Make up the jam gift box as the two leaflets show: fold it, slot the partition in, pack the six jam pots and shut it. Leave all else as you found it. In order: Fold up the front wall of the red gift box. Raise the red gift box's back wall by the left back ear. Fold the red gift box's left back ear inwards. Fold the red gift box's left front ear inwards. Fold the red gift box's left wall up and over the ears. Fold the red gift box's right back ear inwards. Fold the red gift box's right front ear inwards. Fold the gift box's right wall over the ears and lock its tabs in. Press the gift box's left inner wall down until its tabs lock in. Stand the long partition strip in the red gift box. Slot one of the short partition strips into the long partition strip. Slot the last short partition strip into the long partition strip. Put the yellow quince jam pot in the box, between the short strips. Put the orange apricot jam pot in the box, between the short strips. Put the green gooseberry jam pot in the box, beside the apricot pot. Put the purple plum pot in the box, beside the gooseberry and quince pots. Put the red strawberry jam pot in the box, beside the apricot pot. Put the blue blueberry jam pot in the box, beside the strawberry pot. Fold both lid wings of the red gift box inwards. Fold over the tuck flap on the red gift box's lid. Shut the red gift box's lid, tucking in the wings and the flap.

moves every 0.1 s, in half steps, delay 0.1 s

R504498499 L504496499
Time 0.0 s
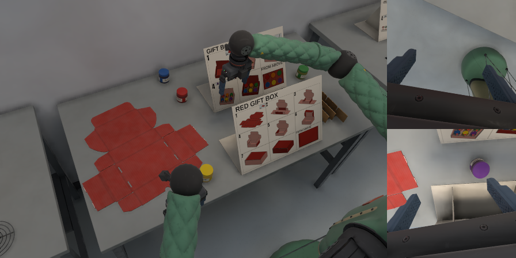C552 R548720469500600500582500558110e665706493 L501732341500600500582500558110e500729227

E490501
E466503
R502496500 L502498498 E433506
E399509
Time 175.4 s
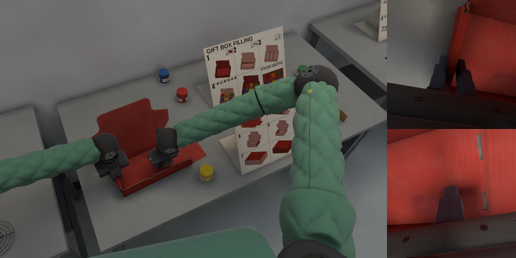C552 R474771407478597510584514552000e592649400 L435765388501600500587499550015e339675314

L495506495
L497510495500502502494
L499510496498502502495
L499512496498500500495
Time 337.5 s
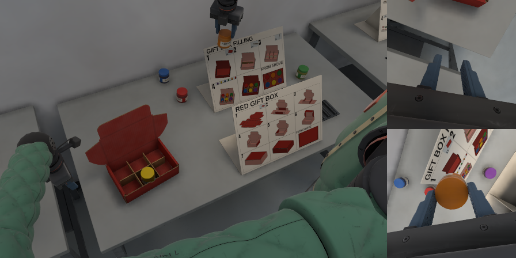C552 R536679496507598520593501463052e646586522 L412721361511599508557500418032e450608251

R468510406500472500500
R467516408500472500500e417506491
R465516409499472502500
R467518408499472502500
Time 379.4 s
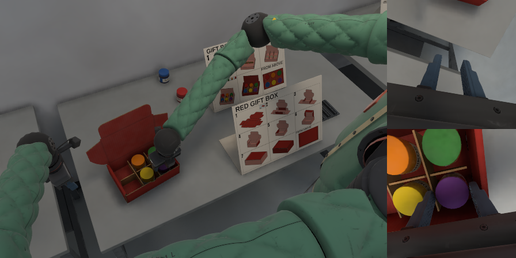C552 R479759400488598517582500557057e565656477 L412721360511599508557500418032e449608251

R500476500
R502474501
R503470499
R505460498
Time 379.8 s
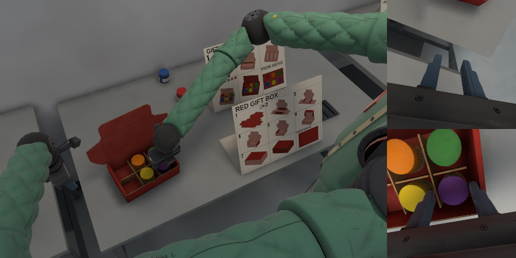C552 R479754401488598517582500557057e565653478 L412721360511599508557500418032e449608251

R506450496500500500505
R510438502500502500500
R516430513500506500512
R533432534500510500500
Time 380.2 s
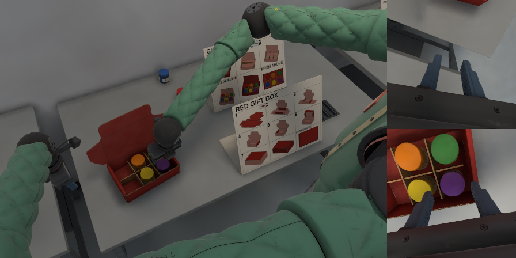C552 R480741401488598517583501556069e566647483 L411721360511599508557500418032e449608251

R551444554501512498507
R561454567500512500500
R563466572500512500504
R562480579501514498500
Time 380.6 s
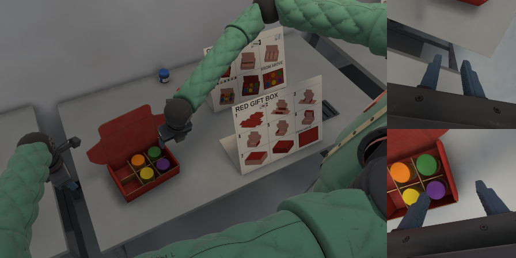C552 R492732415489598518588501548080e578641495 L412721361511599508557500418032e449608251

R554490582501516498500
R550496587500520500500
R545496593500522500500
R536498598500522500500
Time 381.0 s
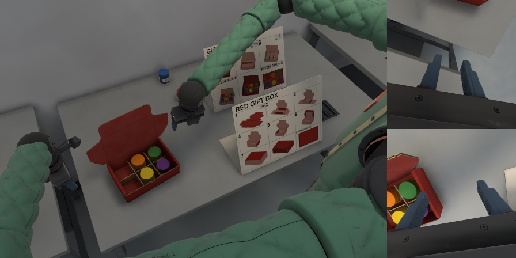C552 R502731433492598519593500536080e594638505 L412721360511599508557500418032e450608251

R524498602500522500500
R512500599500520500500
R504500604500522500500
R492502596500522500500
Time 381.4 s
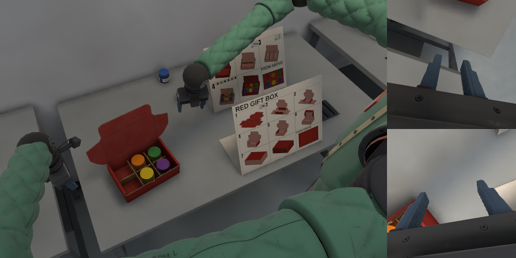C552 R505731455496598520598500520080e607636511 L412721361511599508557500418032e450608251

R483504595500520500500
R481508592502520501500
R483512595502522501500
R485520596500524500500
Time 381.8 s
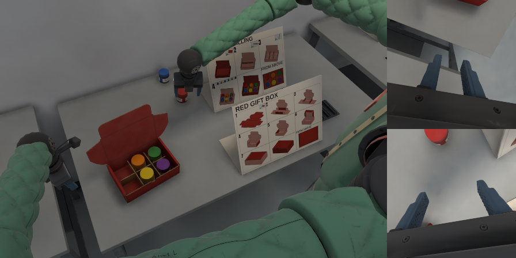C552 R501733476499598521600500504080e611636512 L411721360511599508557500418032e450608251

R487532592500524500500
R490546585502524501500
R491558577502522501500
R494562554502516501500
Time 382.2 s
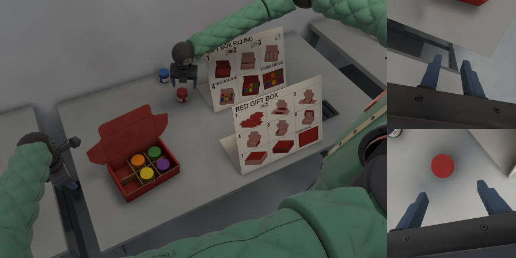C552 R498743494503598520599500486080e610640511 L412721361511599508557500418032e450608251

R500564530500508500500
R505556515e476530481
R506548507501500503500
R503534503
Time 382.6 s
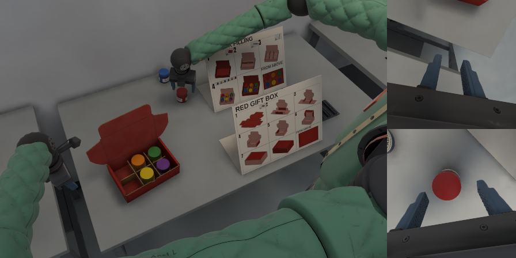C552 R498756499504598520598500482080e608645509 L412721360511599508557500418032e450608251

R504524502
R504512502
R502502501
hold
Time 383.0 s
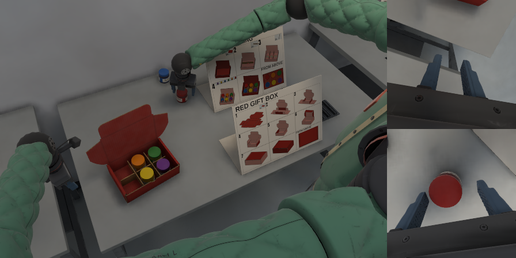C552 R498760499503598521598500483080e608647508 L412721360511599508557500418032e450608251

hold
R495500507500500500492
R490500513500500500466
R492500508
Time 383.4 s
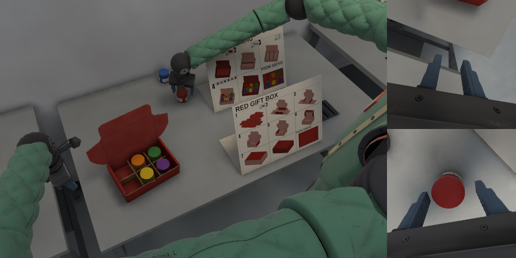C552 R496760501504598521598500483054e606648507 L412721360511599508557500418032e450608251

hold
hold
R504498502500500500490
R504498502500500500490
R504498500500500500490
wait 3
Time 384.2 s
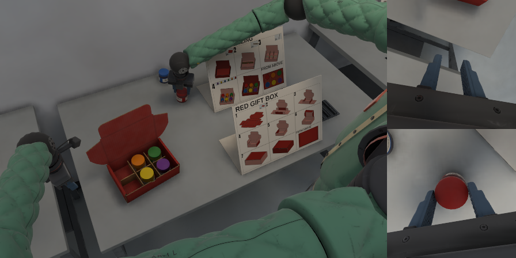C552 R496760501504598521598500483052e606648507 L412721360511599508557500418032e450608251

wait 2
R502488501
R502476501
R502460501
R503448497
R508440486
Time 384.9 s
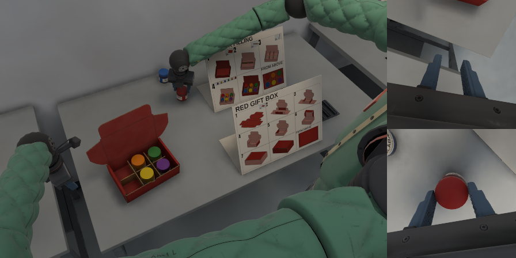C552 R496755501504598521598500483052e607644509 L412721361511599508557500418032e450608251

R513434475500498500500
R518432462500494500500
R519426450500488500500
R520432437498484499500
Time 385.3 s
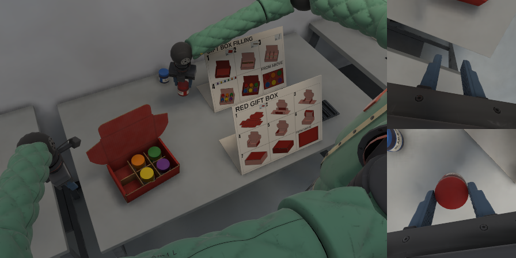C552 R498741494503598521599500486052e612637512 L412721360511599508557500418032e450608250

R515440428498480499500
R512452420500478500500
R515460415500478500500
R521468409500478500500
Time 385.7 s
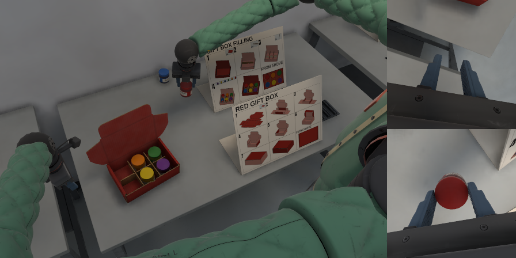C552 R501729478500598521600500501052e612633513 L412721360511599508557500418032e450608251

R526476409498476499500e476494494
R528482410498476499500
R524484408500478500500
R515490404500478500500
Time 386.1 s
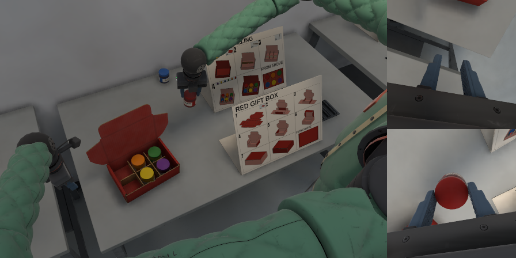C552 R506725459496598520598500518052e609632513 L412721360511599508557500418032e450608251

R503494401500476500500
R489496404500476500500
R477496406500478500500
R466496412498480499500
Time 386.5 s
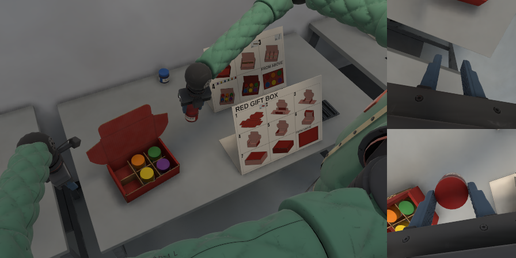C552 R505724438493598519594500535052e597635507 L412721360511599508557500418032e450608251

R459498417498482499500
R450498424499482502500
R440498431499482502500
R430500440500486500500
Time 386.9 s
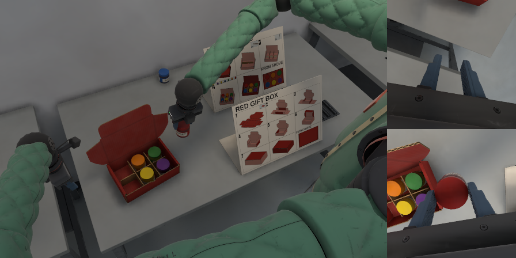C552 R494725421490598518588500548052e581637498 L411721360511599508557500418032e450608251

R423502446500490500500
R418502452499494502500
R417502454499496502500
R417504456499496502500
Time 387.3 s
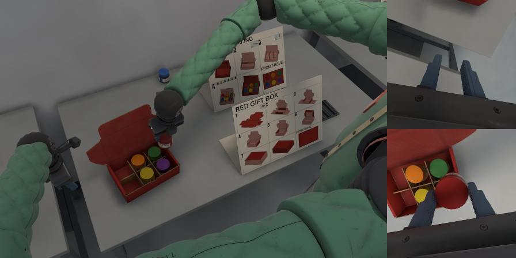C552 R477726409489598517584500554052e566639486 L411721360511599508557500418032e450608251

R416506458501494503500
R416508462
R415510464500496500500
R416514468
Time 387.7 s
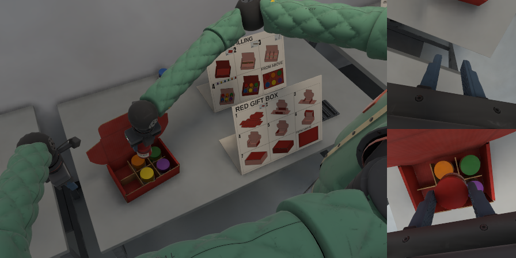C552 R458729400489598517583500556052e552641472 L412721360511599508557500418032e450608251

R419516472
R438528478
R464540487
R486548496
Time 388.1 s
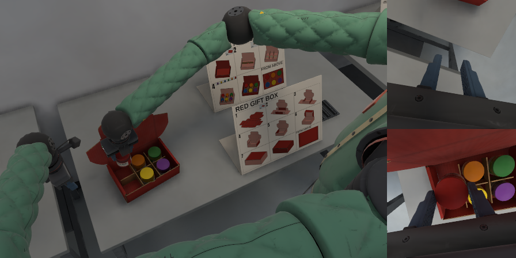C552 R442735394489598516582499557052e544645459 L411721360511599508557500418032e450608251

R498544504
R503532503
R506524502
R504510500
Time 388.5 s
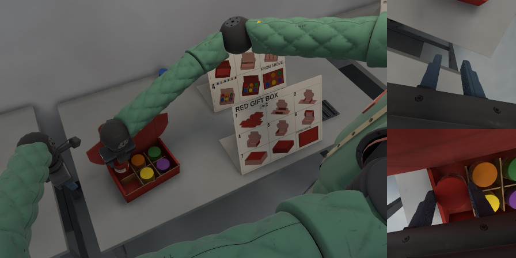C552 R441744394489598516582500557052e544649456 L412721361511599508557500418032e450608251

hold
hold
hold
hold
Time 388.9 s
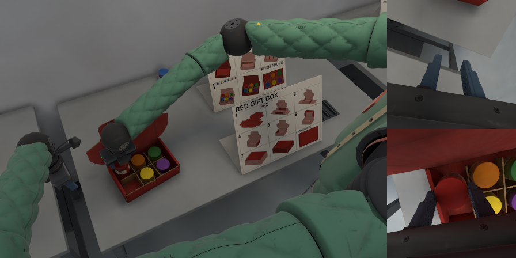C552 R441745394489598516582500557052e544649456 L412721360511599508557500418032e450608251

hold
hold
R504494502
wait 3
R506498502
R507500505
R508502508
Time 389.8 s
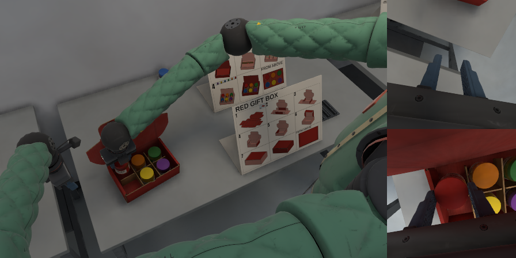C552 R441745395489598517582500557052e545649457 L412721360511599508557500418032e450608251

R507506505
R504508502
R503506499
R503506499
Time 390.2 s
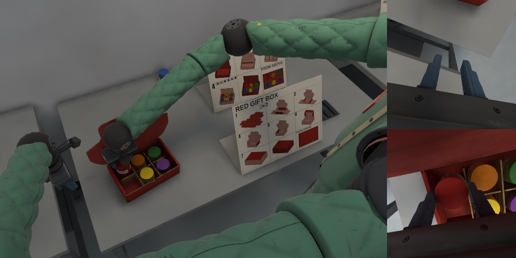C552 R442748395489598516582500557052e545650457 L412721361511599508557500418032e450608251

R502508501
R504508502
R504506500
R503506499
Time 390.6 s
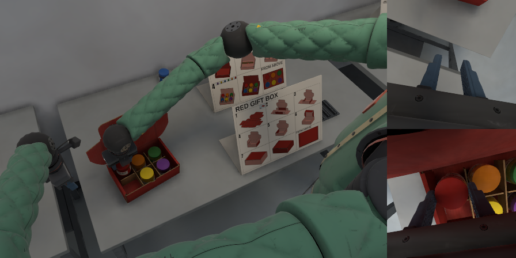C552 R442750396489598517582500557052e545652456 L411721360511599508557500418032e450608251

R502506501
R504504502
R504504502
R504506502
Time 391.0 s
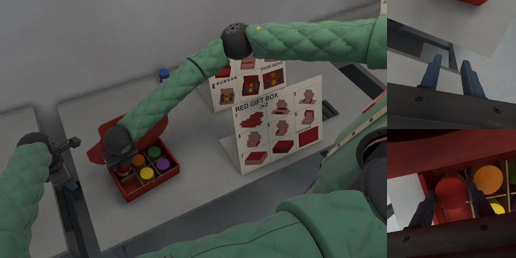C552 R442752396489598516582500557052e545653455 L412721360511599508557500418032e450608251

R504508500
R504506500
R504506500
R502506501
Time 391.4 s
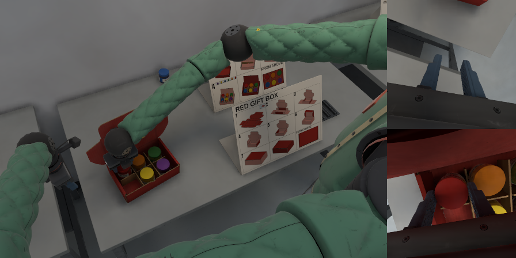C552 R442755396489598517582500557052e545654454 L412721360511599508557500418032e450608251

R502508501
R504506500
R504506500
R504506500
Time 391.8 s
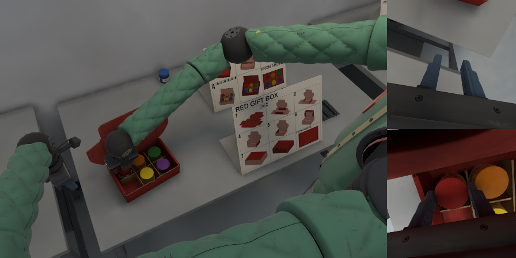C552 R442757396489598517582500557052e545655453 L412721360511599508557500418032e450608251

R504506500
R503506499
R500506500
R500504500
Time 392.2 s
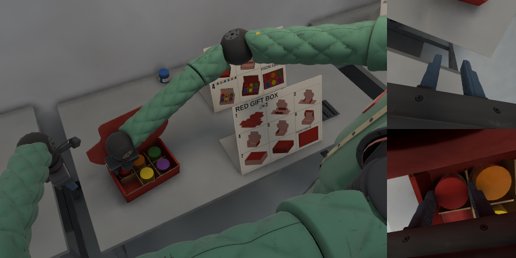C552 R442759395489598517582500557052e545656452 L412721360511599508557500418032e450608251

R504496500
hold
hold
hold
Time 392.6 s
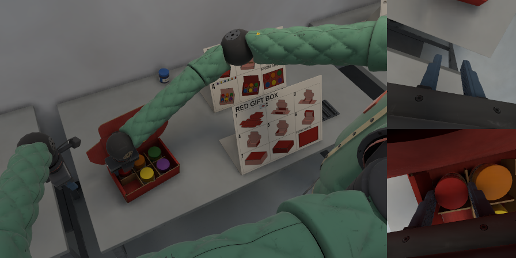C552 R442759395489598517582500557052e545656453 L412721360511599508557500418032e449608251

hold
hold
R502496501502500501515
R503496503500500500505
hold
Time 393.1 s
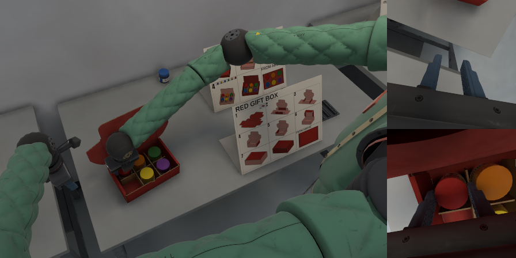C552 R442759395489598517582500557059e545656453 L412721360511599508557500418032e450608251

R504498502499500502500
hold
hold
hold
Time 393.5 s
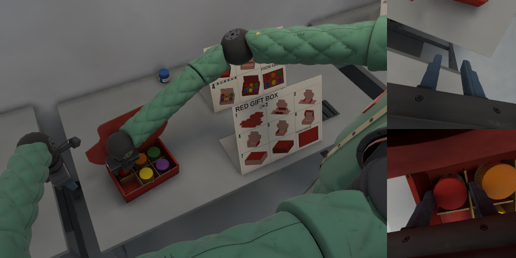C552 R442759396488598516582500557058e546656453 L412721360511599508557500418032e450608251

R504496500
R504490500
R502480501
R502472501
R503472499
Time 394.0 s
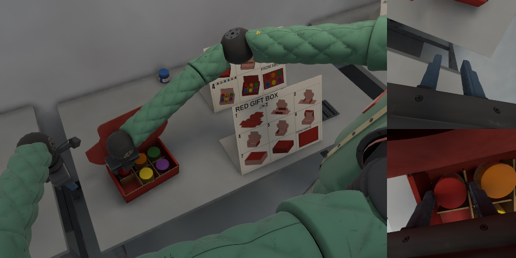C552 R442757396488598517582500557057e546655454 L412721360511599508557500418032e450608251

R503466499
R503454497
R508444497500500500505
R516434498
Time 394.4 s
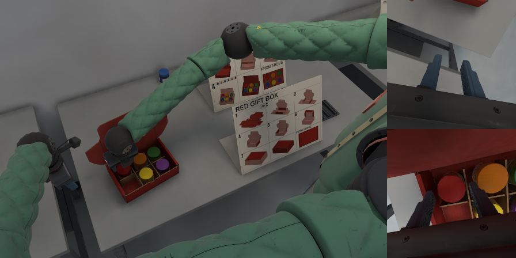C552 R442749395488598517582501557057e545650457 L412721360511599508557500418032e450608251

R531428504500500500514
R555430515
R577444524500500500508
R592456535502500501500
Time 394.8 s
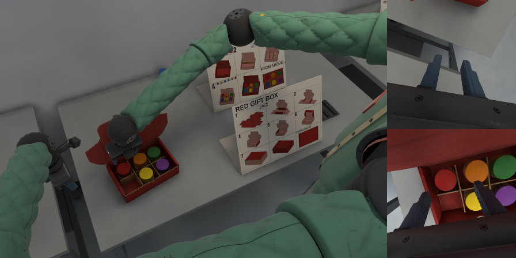C552 R450735397488598517582501557079e551642469 L411721360511599508557500418032e450608251

R595476538
R594488544500504500500
R591500547498508499500
R592504550501508498500
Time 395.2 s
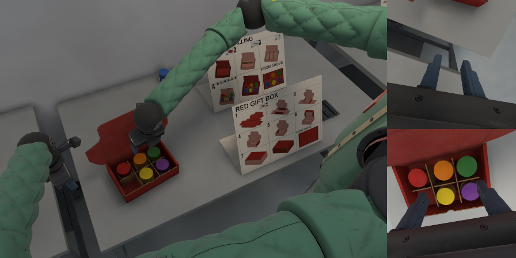C552 R470731406487598517583501556079e564639484 L412721361511599508557500418032e450608251

R592500550501508498500
R591496552500508500500
R588494559500508500500
R583496566499514497500
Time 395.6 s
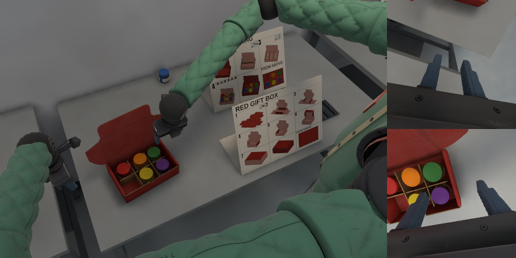C552 R489731417488598518586501551079e579638497 L412721360511599508557500418032e450608251

R573498574499518497500
R561500587500520500500
R544498595500520500500
R528498599500520500500
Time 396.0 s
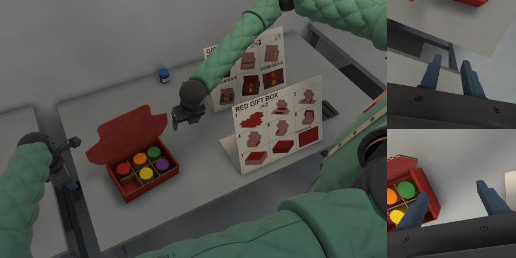C552 R503731434491598519592501539079e597636507 L412721361511599508557500418032e450608251

R513496601500522500500
R497496599500522500500
R483496597500520500500
R474498597500518500500
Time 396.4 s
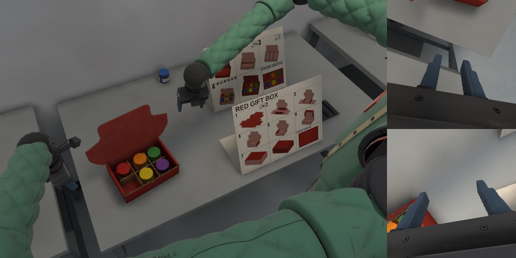C552 R504731455494598520597501524079e607634512 L412721360511599508557500418032e450608251

R467498597500518500500
R461498596500518500500
R460500594502516501500
R461502592502516501500
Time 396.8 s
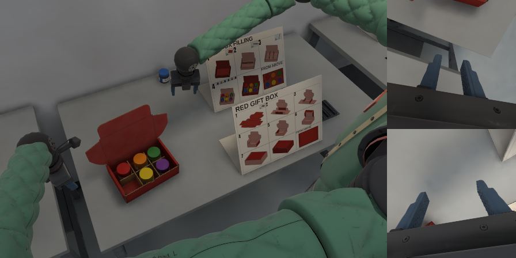C552 R496731476497598520599501511079e607633512 L412721360511599508557500418032e450608251

R461504592500516500505
R460506594500516500500
R460510594502512501504
R460512594501512503500
